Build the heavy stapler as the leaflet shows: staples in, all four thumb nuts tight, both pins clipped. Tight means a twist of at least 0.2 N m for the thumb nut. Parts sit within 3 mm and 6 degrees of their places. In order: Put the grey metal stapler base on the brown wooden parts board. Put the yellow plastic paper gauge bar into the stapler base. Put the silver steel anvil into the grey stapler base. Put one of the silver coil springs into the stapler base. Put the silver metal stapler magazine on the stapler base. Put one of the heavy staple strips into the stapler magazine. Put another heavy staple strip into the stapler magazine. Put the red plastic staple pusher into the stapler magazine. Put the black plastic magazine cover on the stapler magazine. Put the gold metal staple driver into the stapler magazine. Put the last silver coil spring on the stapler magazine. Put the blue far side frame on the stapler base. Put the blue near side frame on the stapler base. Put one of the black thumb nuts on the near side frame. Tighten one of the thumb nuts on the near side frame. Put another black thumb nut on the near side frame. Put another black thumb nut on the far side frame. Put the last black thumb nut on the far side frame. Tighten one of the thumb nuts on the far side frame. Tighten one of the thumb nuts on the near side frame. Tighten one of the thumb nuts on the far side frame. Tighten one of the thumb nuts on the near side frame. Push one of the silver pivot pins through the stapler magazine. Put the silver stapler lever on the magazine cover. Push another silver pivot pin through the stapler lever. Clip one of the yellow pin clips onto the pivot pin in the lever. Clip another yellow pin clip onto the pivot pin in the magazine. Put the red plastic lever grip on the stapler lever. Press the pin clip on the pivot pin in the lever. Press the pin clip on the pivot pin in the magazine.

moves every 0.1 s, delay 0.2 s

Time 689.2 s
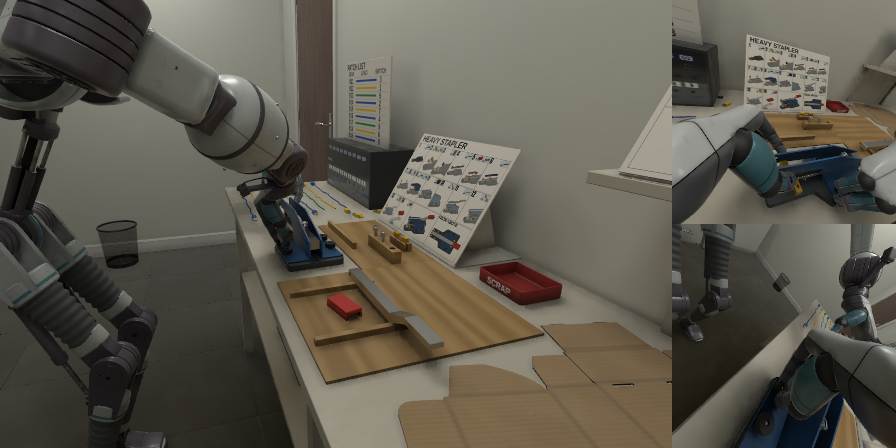C517 R469583500522597513450500587007t519538653i525575654m509556578e434481379 L470568537521571433405500470018t521468653i523416654m509445593e393516673

R500500501500504500500t510536485
R500500501500507500500
R500500500500508499500e499493499
R500500500500507499500
R500500500500505500500
Rt512536485
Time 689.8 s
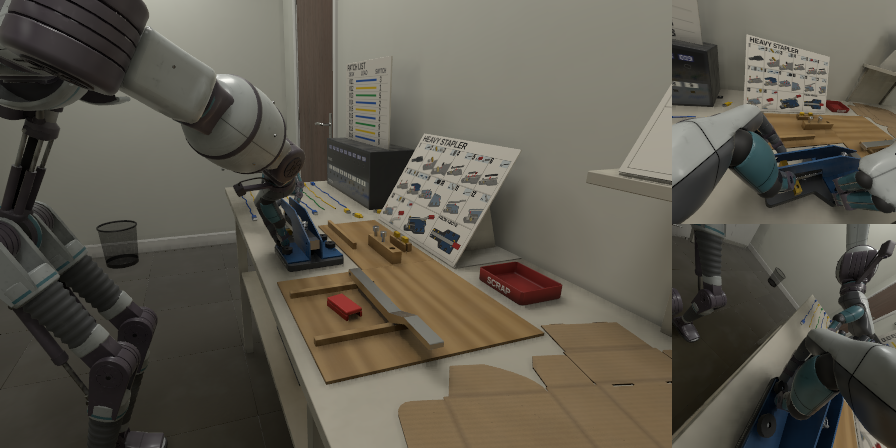C517 R469583500523597512456500590007t518538653i525575654m509556578e434480379 L470568537521571433405500470018t521468653i523416654m509445593e393517673

hold
hold
Rt514536485i505468486
hold
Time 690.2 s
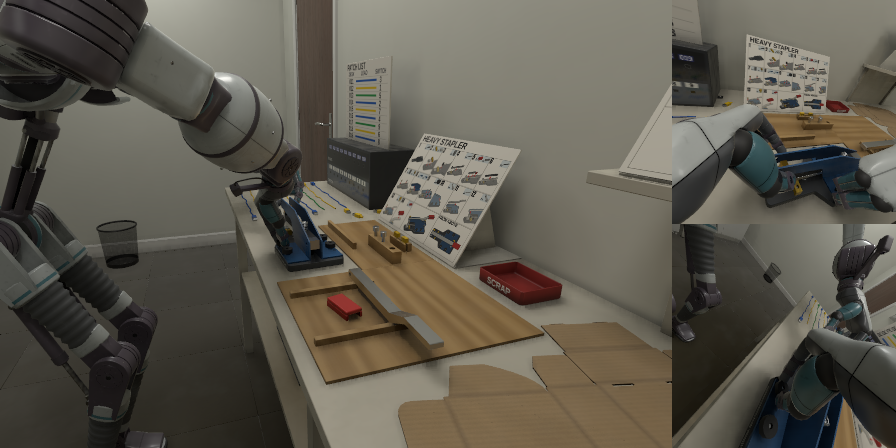C517 R469584500523597511459499591007t518538653i525575654m509556578e434479379 L470568537521571433405500470018t521468653i523416654m509445593e393517673

hold
hold
hold
R500500500500504500500
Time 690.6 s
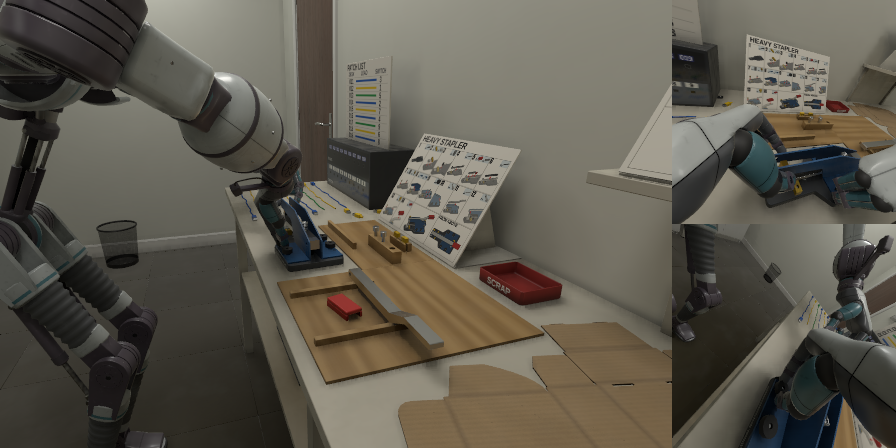C517 R469584500523597511459499591007t519538653i524575654m509556578e434479379 L470568537521571433405500470018t521468653i523416654m509445593e393517673

R500500501500507500500
R500500501500508499500
R500500501500508499500
hold
hold
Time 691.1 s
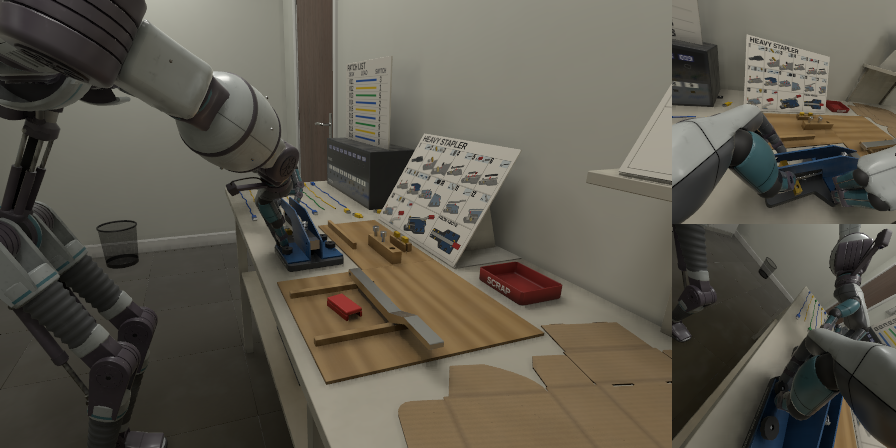C517 R469584500524597509465500594008t519538653i524575654m509556578e433478378 L470568537521571433405500470018t521468653i523416654m509445593e393517673

Rt514537485i506469487
hold
hold
hold
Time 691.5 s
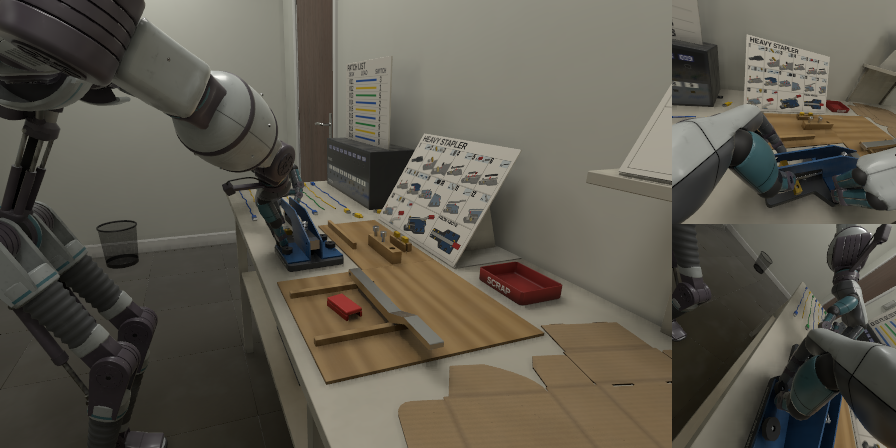C517 R469584500525597509469500595008t519538653i524575654m509556578e433478378 L470568537521571433405500470018t521468653i523416654m509445593e393517673

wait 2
R500500500
hold
Rt509522494i503482494
Rt501502500i500498500
Rt500499500i500501500
hold
Rt501500499i500501499
Rt501500500
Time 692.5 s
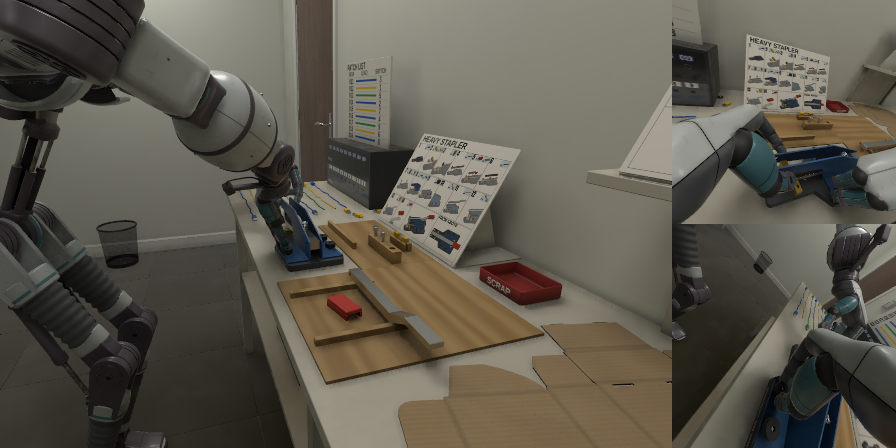C517 R469583500525596508469500595010t518535653i524576655m509556578e433478378 L470568537521571433405500470018t521468653i523416654m509445593e393517673

Rt501496500i499504500
Rt503494500i499509500m500499506
Ri498510500m500498509
Rt502498500i499505500m500496508
Rt501501500m500498506
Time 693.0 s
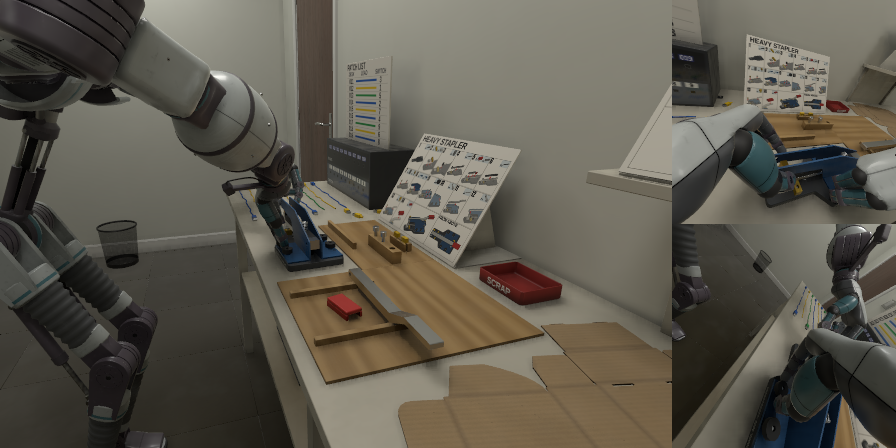C517 R469583500525596508469500595016t519532653i523581654m509556579e433478378 L470568537521571433405500470018t521468653i523416654m509445593e393517673

Rm500499504
hold
Rm500500503
Rm500501502
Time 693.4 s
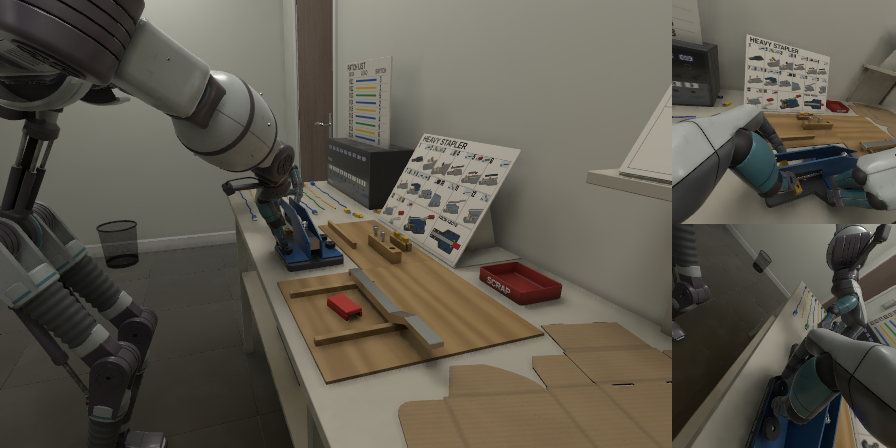C517 R469583500525596508469500595019t521530653i522586654m509553589e433478378 L470568537521571433405500470018t521468653i523416654m509445593e393517673

Rm500501502
Rm500501502
Rm500501502
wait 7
Ri500501500
Rt500503500i500497500
Rt500504500
hold
Rt500503500i500497500
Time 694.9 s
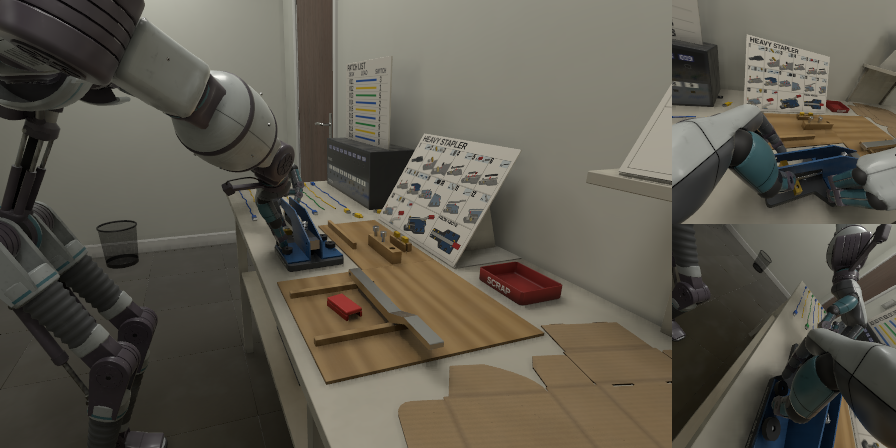C517 R469583500525596508469500595019t521531653i522586654m509554593e433478378 L470568537521571433405500470018t521468653i523416654m509445593e393517673

Rt500503500i500497500
Rt500498500i500496500
Ri500496500
Ri500496500
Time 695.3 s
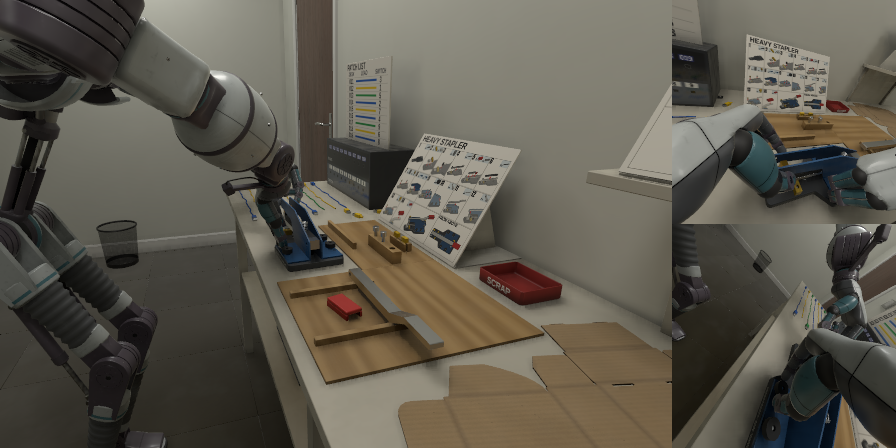C517 R469583500525596508469500595013t521534653i523582654m509554593e433478378 L470568537521571433405500470018t521468653i523416654m509445593e393517673

Ri500496500
Ri500496500
Rt500501500i500499500
Rt501511498i502490497m500500498
Rt503524494i504479492m500499496
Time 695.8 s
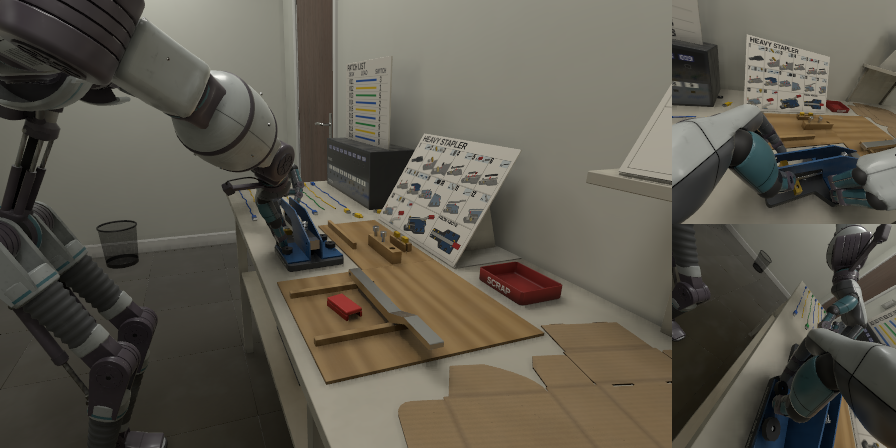C517 R469583500525596508469500595013t521532653i523577655m509554593e433478378 L470568537521571433405500470018t521468653i523416654m509445593e393517673

Rt504533489i506469487
Rt503529490i505472488m500500496
Rt504530489i506470487m500500496
Rt505532488i505469486m500500496
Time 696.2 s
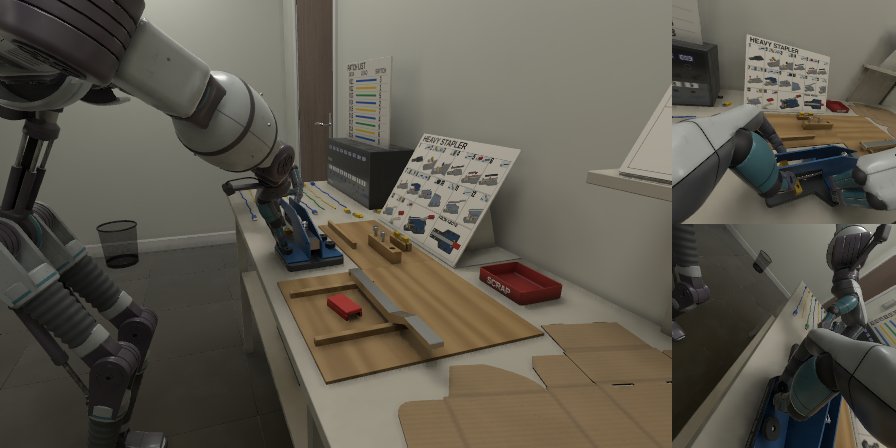C517 R469584500525596508469500595007t521536653i524575654m509553590e433478378 L470568537521571433405500470018t521468653i523416654m509445593e393517673

Rt504530489i500471487m500500496
Rt506534487i505468485m500500496
Rm500500496
Rt506531488i502469486m500500496
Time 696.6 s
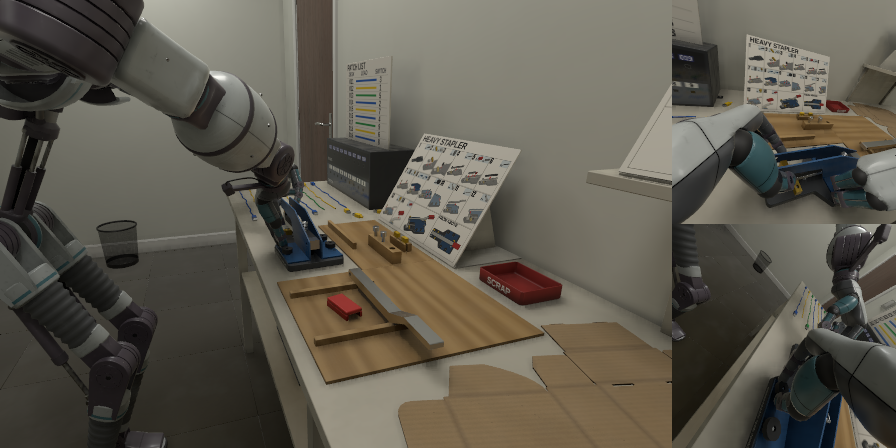C517 R469584500525596509469500595007t520537652i528574654m509554585e433478378 L470568537521571433405500470018t521468653i523416654m509445593e393517673

Rt505528490i502473489m500500496
Rt506521494i502480493m500500496
Rt506519495i503483494m500501497
Rt507522493i504479492m500502499
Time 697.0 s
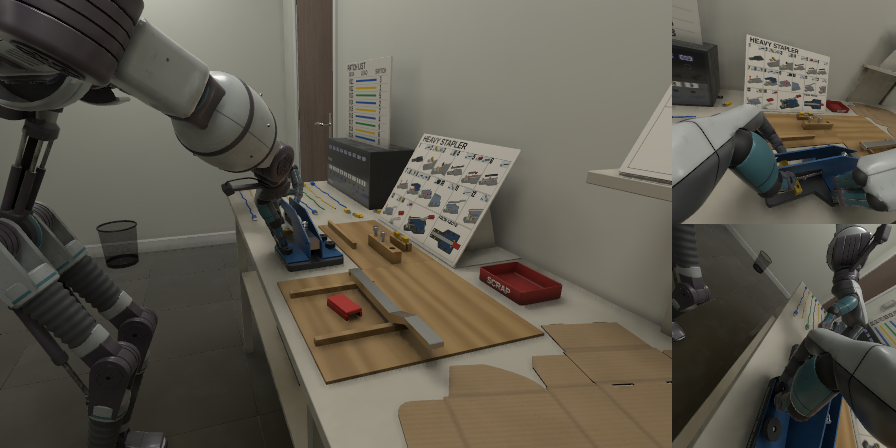C517 R469584500525597508469500595007t520537652i524575654m509554580e433478378 L470568537521571433405500470018t521468653i523416654m509445593e393517673

Rt506526491i504475490
R501500500500501500500t506530489i504472488
R501500500500502500500t506533488i505469486
R500500500500503500500t507534487i504467485
R498500500499505500500t505535487i499466484
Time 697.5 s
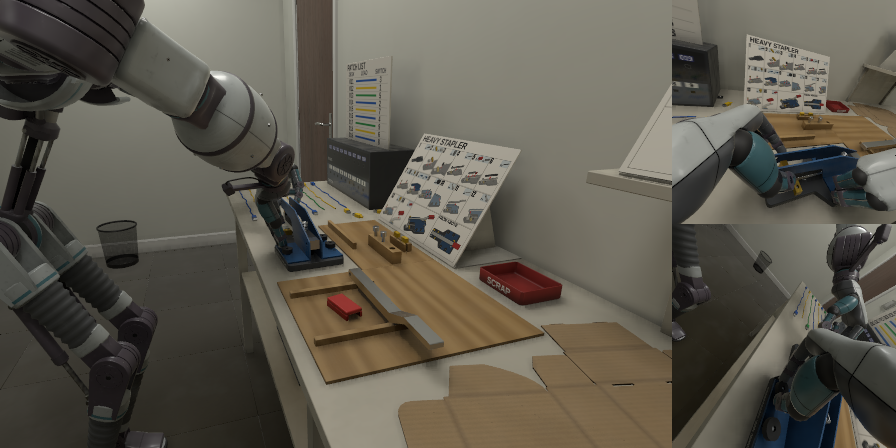C517 R469584500525596508469500595008t521537653i527575654m509556578e433478378 L470568537521571433405500470018t521468653i523416654m509445593e393517673

R501500500500507500500t508536486i504467485e497502498
R502500501500509500500
R501500500500510500500e494507495
R501500500500510500500
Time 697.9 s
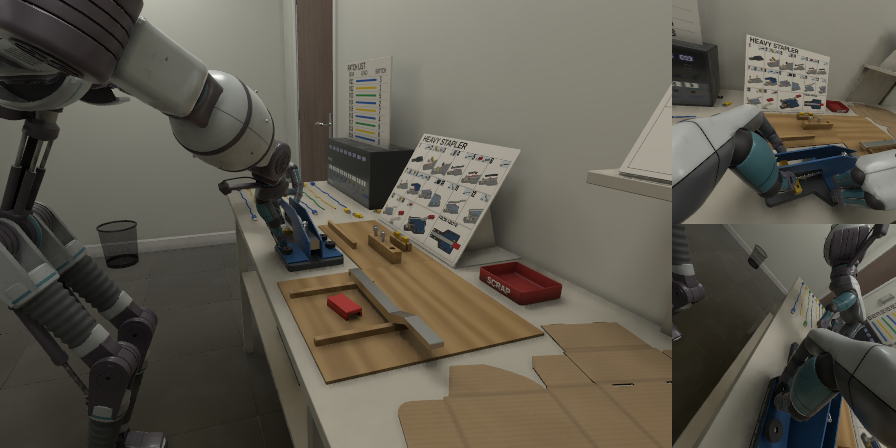C517 R469584500525597507475500597008t519536653i525574654m509556578e433478378 L469568537521571433405500470018t521468653i523416654m509445593e393516673

R501500500500510500500
R502500500500509499500t512536486
R502500500500509499500
R502500501500509499500
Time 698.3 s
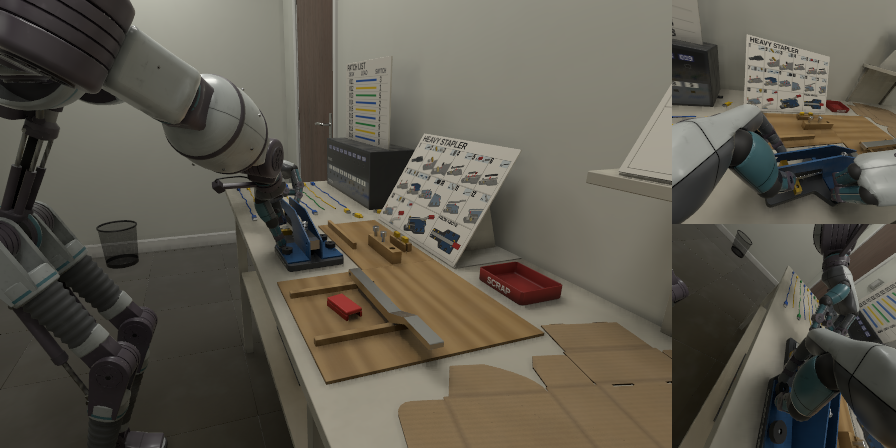C517 R469584500525597504488499599008t518536653i526573654m509556578e431480376 L470568537521571433405500470018t521468653i523416654m509445593e393516673

R502500501500509499500
R503499500500507499500t513537485
R504500500500505500500
hold
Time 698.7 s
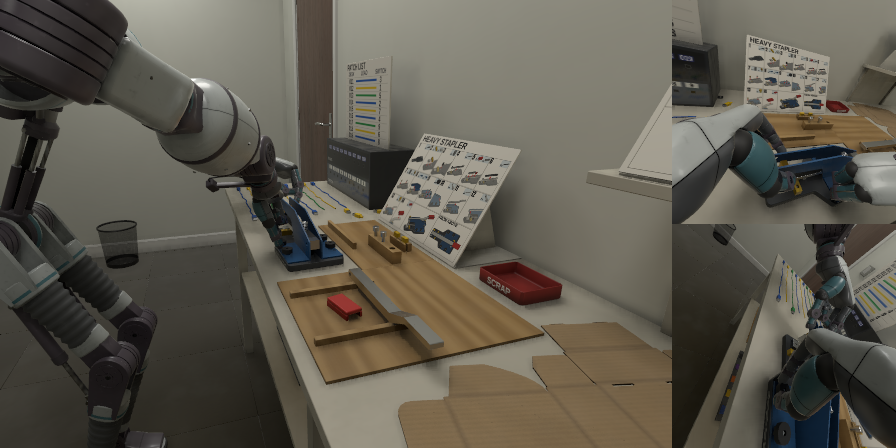C517 R468584501526597501500499600006t522537653i526572654m509556578e429484375 L469568537521571433405500470018t521468653i523416654m509445593e393516673

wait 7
Rt504519494i501484494
Rt499500500i500499500
Rt500499500i500501500
hold
